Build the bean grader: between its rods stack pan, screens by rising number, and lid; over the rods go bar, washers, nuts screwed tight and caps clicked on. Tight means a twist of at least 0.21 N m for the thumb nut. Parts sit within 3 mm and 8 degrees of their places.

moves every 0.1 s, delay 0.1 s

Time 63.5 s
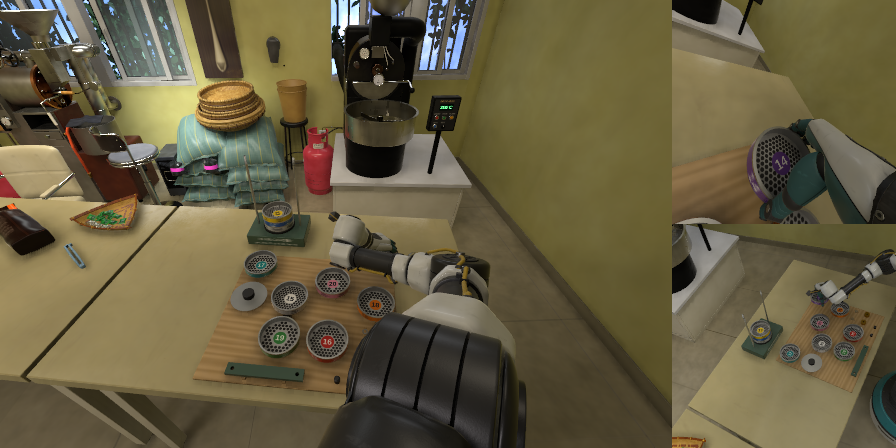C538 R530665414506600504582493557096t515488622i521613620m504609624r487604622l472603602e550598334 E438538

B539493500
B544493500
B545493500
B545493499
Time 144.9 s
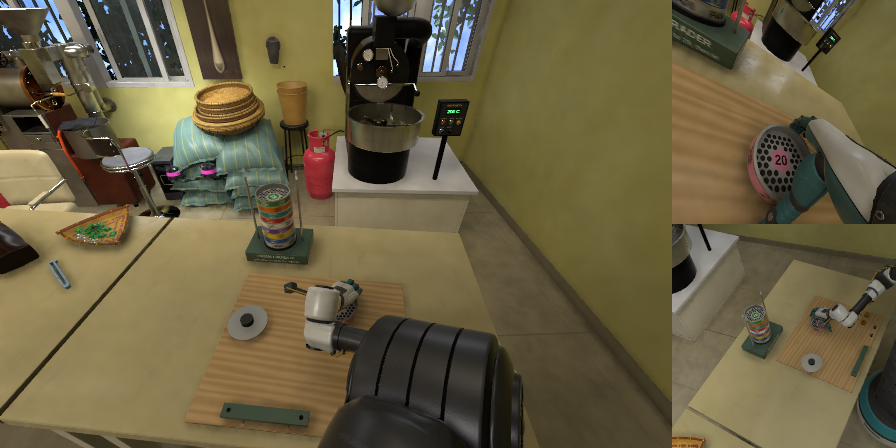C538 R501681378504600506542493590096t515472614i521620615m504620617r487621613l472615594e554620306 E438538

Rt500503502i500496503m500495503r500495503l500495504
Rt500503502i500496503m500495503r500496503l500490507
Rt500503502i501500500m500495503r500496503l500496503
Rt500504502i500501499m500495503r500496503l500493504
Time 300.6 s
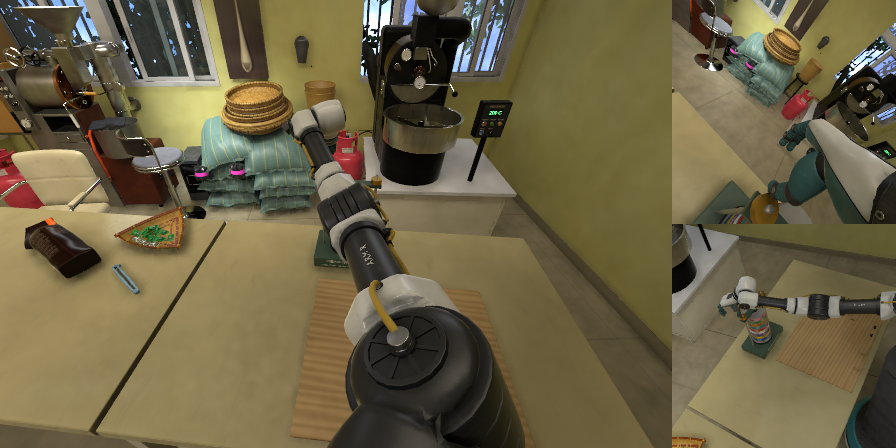C539 R487604456499600507484493598055t514515624i524584625m507584625r490540566l479539560e506575350 E438538

R508499493t498489499
R507499492t500490500
R505499491t501491500
R504499490t503492500
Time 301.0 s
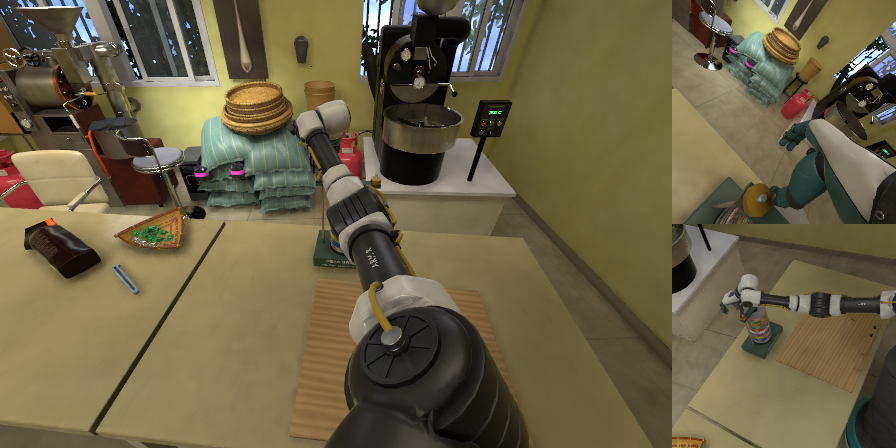C539 R490604455500600507483493598061t510509624i524584625m507584625r490540566l479539560e510577350 E438538

R503499490t504494500
R503498490t505496500
R502498490t505498500
R501498490t505499500
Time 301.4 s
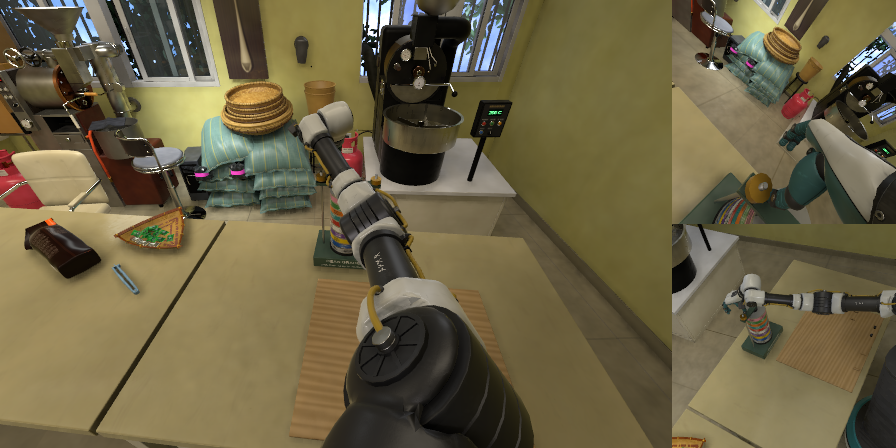C539 R491604452500600507483493598064t512505624i524584625m507584625r490540566l479539560e516580350 E438538

R499498490t505500500
R498498490t505501501
R497498491t505502501
R496498491t504503501
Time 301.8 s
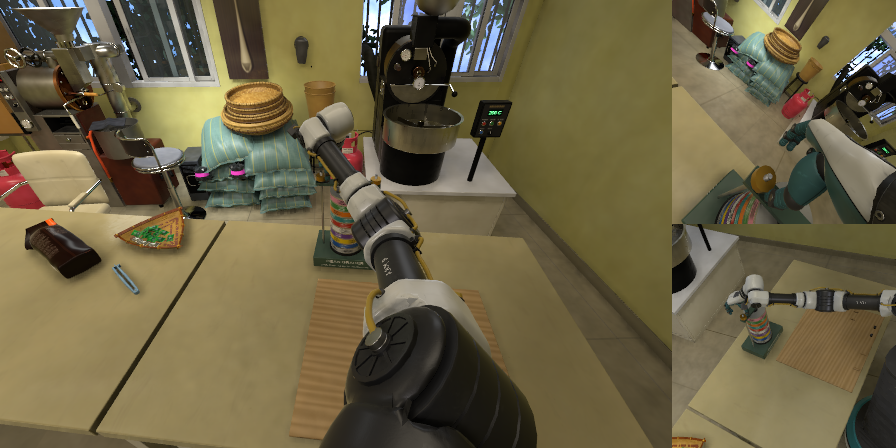C539 R491604449500600507483493598065t514505624i524584625m507584625r490540566l479539560e521582349 E438538

R495498492t504504500
R494499493t504504500
R494499494t504504500
R493498495t504504500
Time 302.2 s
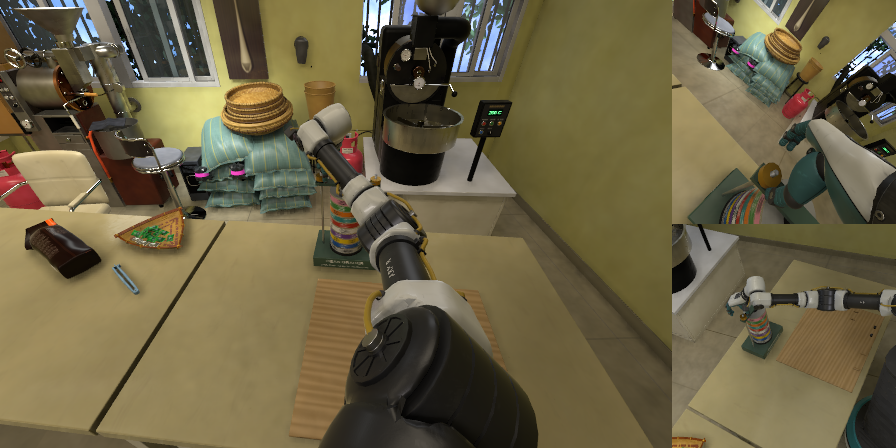C539 R489604447500600507483493598063t515507624i524584625m507584625r490540566l479539560e524583348 E438538

R492498496t504504500
R491498497t504505500
R492498499
R492498500t503506500
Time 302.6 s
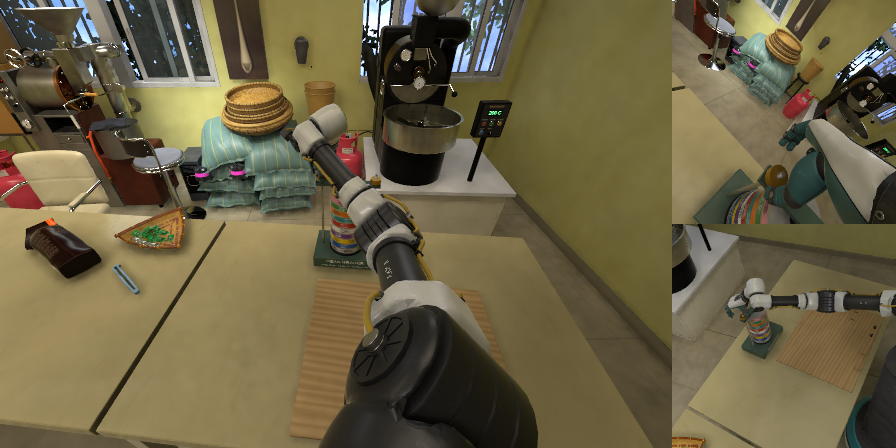C538 R487604446499600507483493598062t516507624i524584625m507584625r490540566l479539560e523584348 E438538

R493498501t502506500
R494498502
R495498503t500506500
R495498504
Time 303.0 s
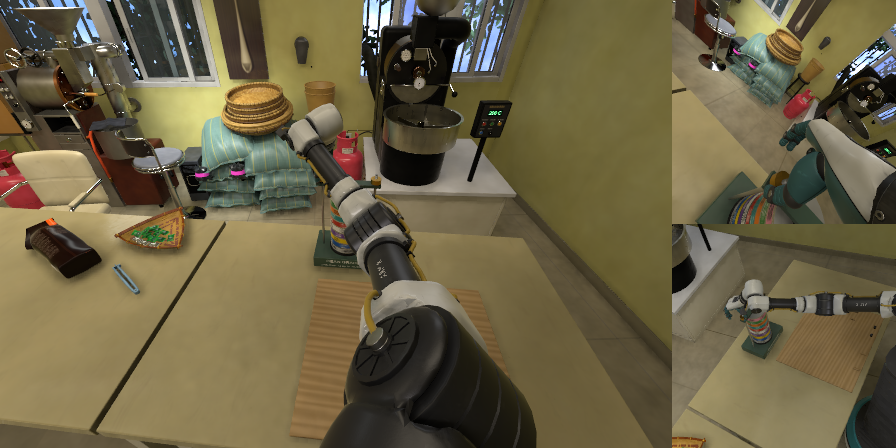C538 R484604447499600507483493598061t518508624i524584625m507584625r490540566l479539560e518584349 E438538

R496498505t499507500
R497498505t498507500
R499498505
R500499505t497505500
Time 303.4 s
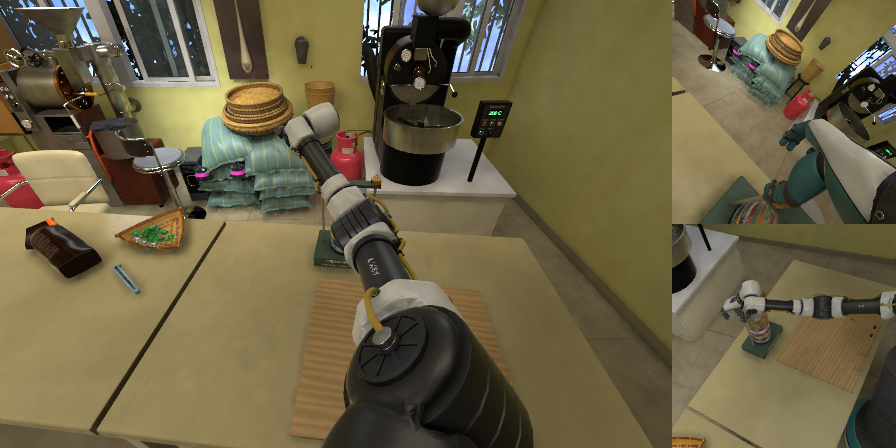C538 R483604450499600507483493598059t518510625i524584625m507584625r490540566l479539560e512582349 E438538

R501498505t496504500
R503498505
R504498504t495502500
R505498504
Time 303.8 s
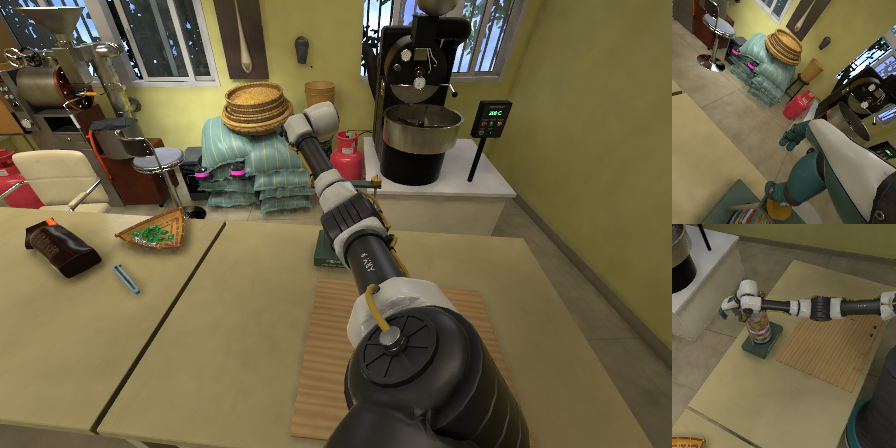C539 R483605452499600507484493598057t518512625i524584625m507584625r490540566l479539560e508579350 E438538

R506498503t494499499
R507498502
R508498501t494497499
R509498500t494496499
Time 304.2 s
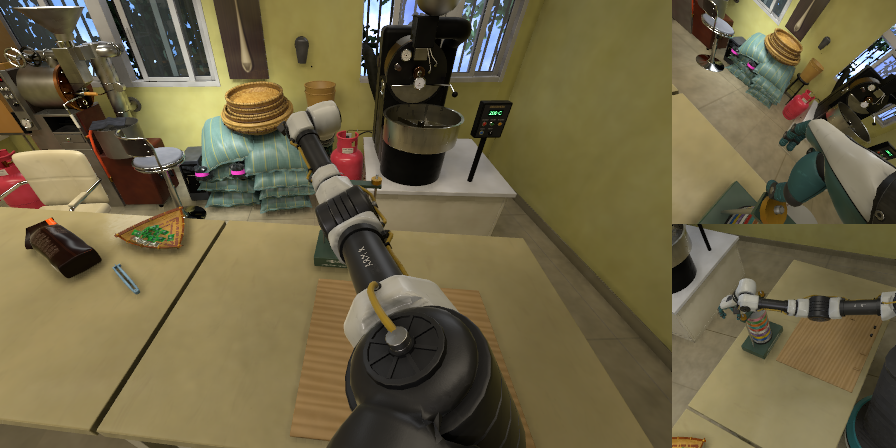C539 R484604455499600507484493598055t516514624i524584625m507584625r490540566l479539560e505576350 E438538

R510498498t494494500
R510498497t494493500
R510499496t495491500
R508499494t496490500
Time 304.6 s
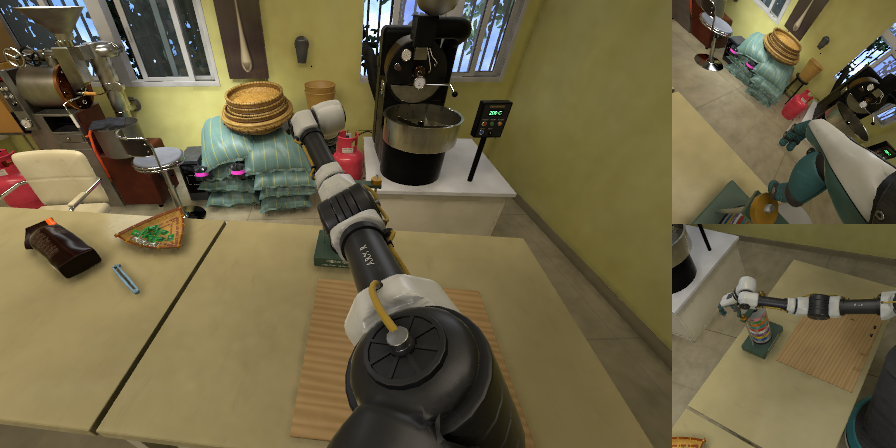C539 R487604456499600507484493598055t513515624i524584625m507584625r490540566l479539560e506575350 E438538

R508499493t498490500
R507499492t499490500
R506499491t501491500
R505499490t503492499
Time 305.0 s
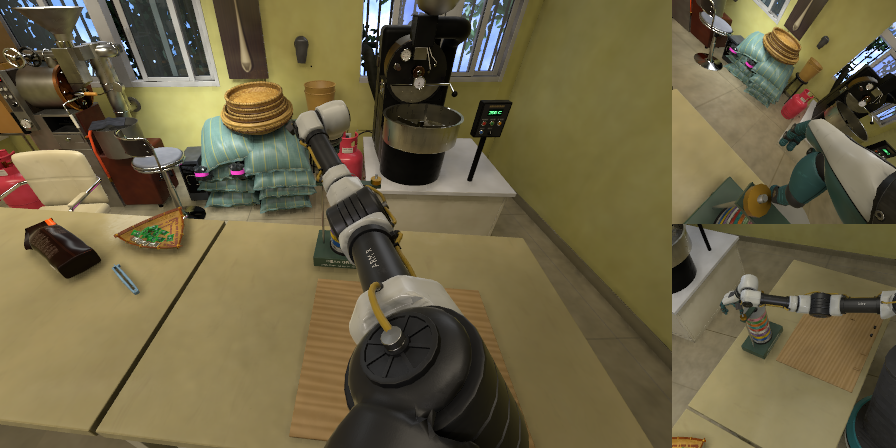C539 R490604455500600507483493598059t510510624i524584625m507584625r490540566l479539560e510577350 E438538

R504498490t504493499
R503498490t505494500
R502498490t505496500
R501498489t505497500
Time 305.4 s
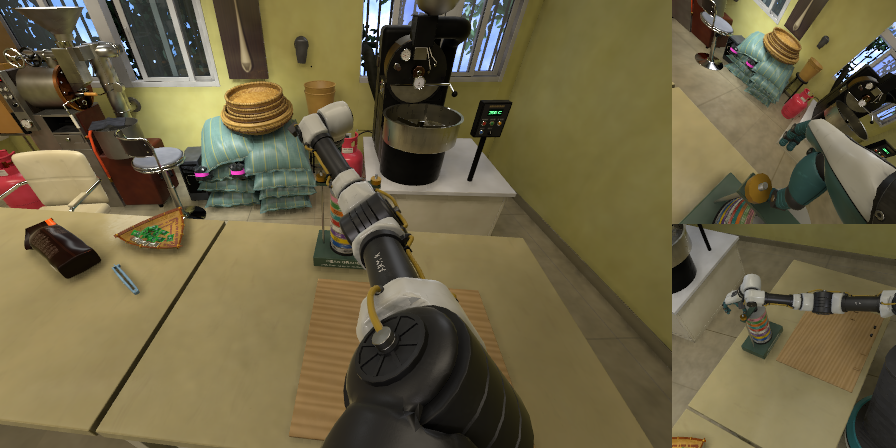C539 R491604452500600507483493598064t512505624i524584625m507584625r490540566l479539560e516580350 E438538

R500499489t505500500
R499498490t505502500
R498498492t504503501
R496498492t503504501
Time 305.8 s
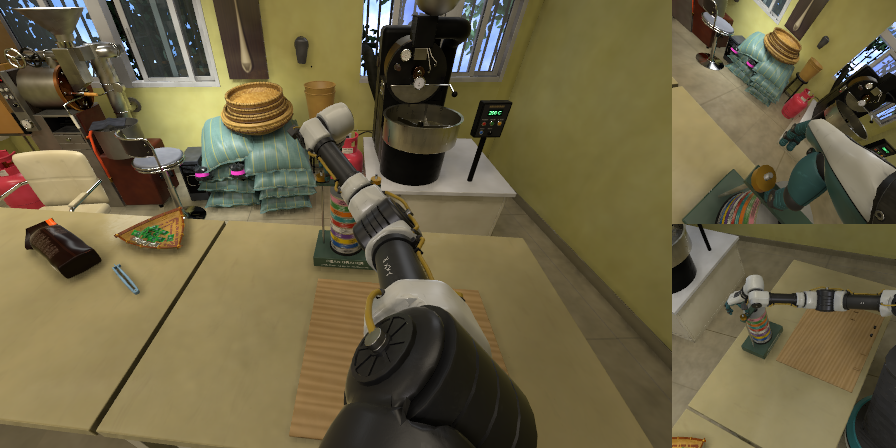C539 R491604449500600507483493598065t515504624i524584625m507584625r490540566l479539560e522582349 E438538

R495498492t503504501
R494498493t503504500
R493499494t503504500
R492499495t503504500
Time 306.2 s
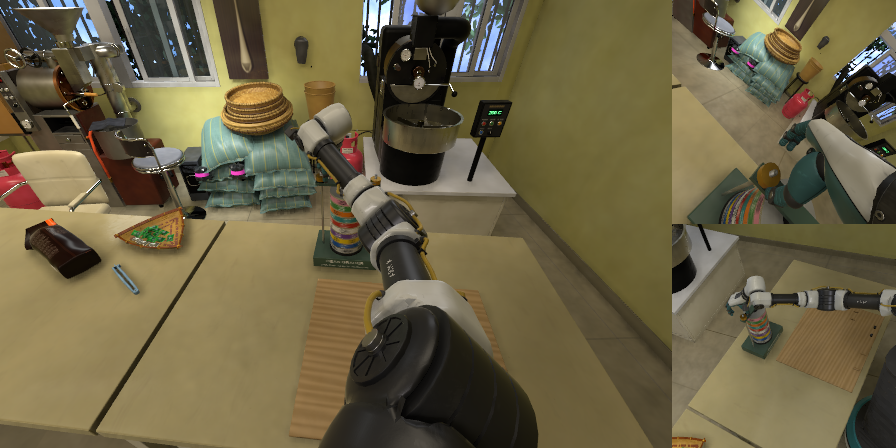C539 R490604447500600507483493598062t515507624i524584625m507584625r490540566l479539560e524583348 E438538

R493499496
R496498497t503504500
Rt503505500
hold
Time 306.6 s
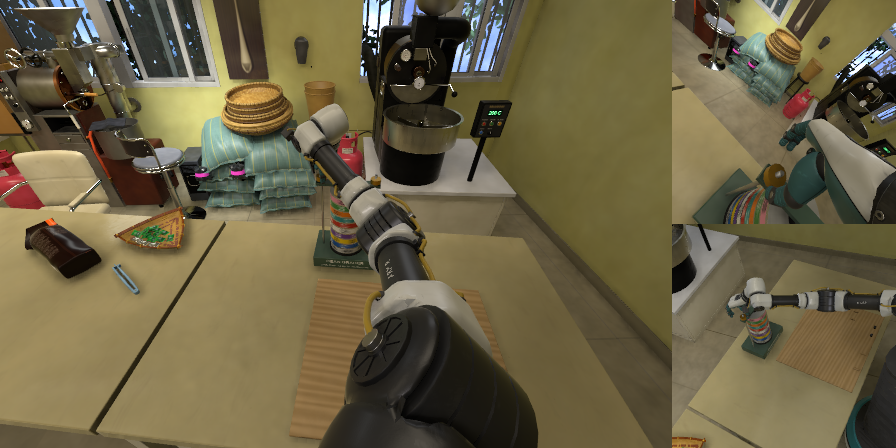C538 R488604446499600507483493598062t515507624i524584625m507584625r490540566l479539560e523584348 E438538

hold
R497498499t503505500
R494498499t503506500
R491498500
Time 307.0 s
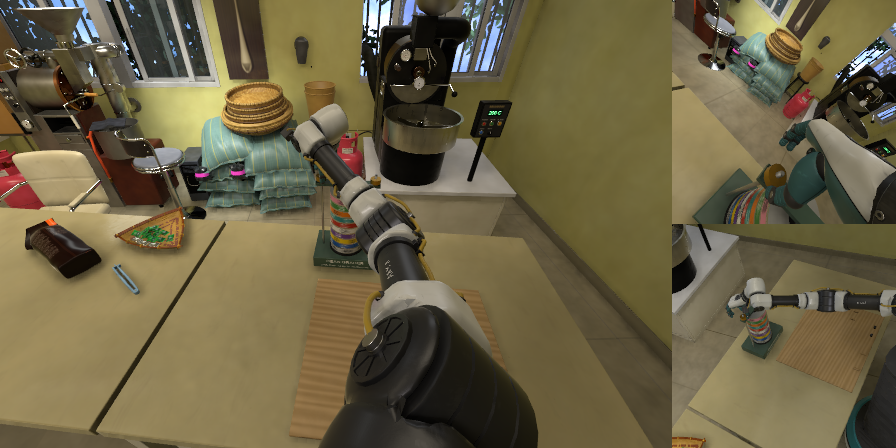C538 R487604446499600507483493598062t515508624i524584625m507584625r490540566l479539560e523584348 E438538

R491498501
R492498502t503507500
R494499503
R495499504t501507500
